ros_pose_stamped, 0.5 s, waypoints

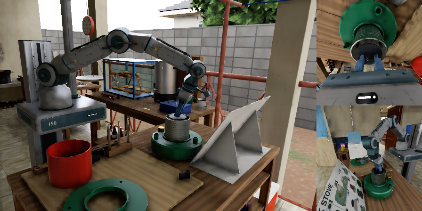R 537 369 979, -32 -13 -94, 38 -93 0, 28. Camera 1156 -418 1279, -67 70 -26, 72 69 2
pose: {position: {x: 0.5366, y: 0.3692, z: 0.9792}, orientation: {x: 0.966, y: 0.190, z: -0.171, w: 0.032}}
gripper: {position: 0.0280}

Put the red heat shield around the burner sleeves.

pose: {position: {x: 0.5306, y: 0.3503, z: 1.0094}, orientation: {x: 0.966, y: 0.191, z: -0.170, w: 0.032}}
